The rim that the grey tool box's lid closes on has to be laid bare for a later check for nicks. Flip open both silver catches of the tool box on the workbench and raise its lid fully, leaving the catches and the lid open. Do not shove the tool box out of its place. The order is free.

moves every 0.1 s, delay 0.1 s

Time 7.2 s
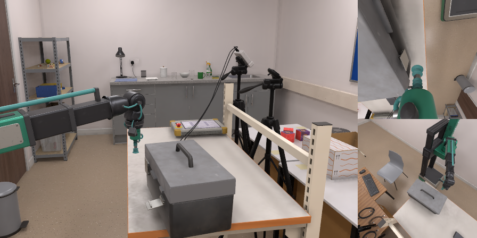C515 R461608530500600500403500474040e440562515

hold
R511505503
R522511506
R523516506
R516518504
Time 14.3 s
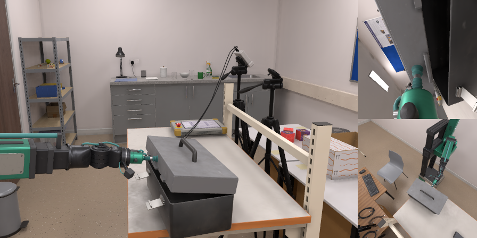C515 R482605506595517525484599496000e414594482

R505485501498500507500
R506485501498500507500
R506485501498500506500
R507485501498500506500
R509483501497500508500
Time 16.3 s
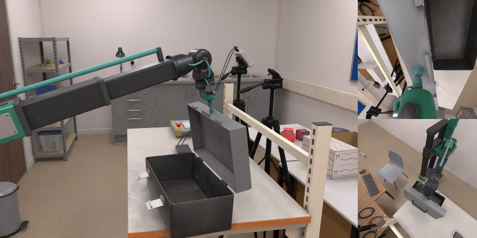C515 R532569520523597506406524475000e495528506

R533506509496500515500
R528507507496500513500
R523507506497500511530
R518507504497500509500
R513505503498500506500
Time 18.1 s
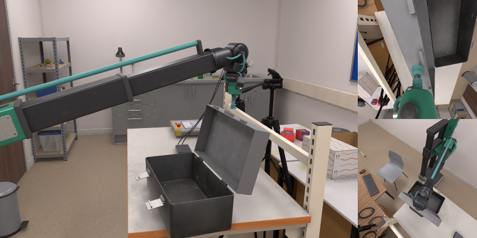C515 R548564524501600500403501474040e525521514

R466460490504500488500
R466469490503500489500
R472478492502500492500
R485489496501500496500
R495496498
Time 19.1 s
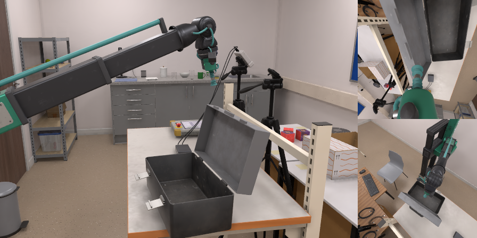C515 R531544519521598506406522475040e499505507

hold
hold
hold
hold
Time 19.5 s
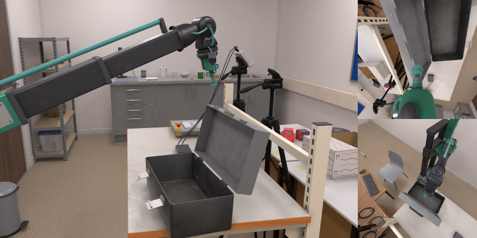C515 R531544519521598506406522475040e499505507

hold
hold
hold
hold
hold
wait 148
done
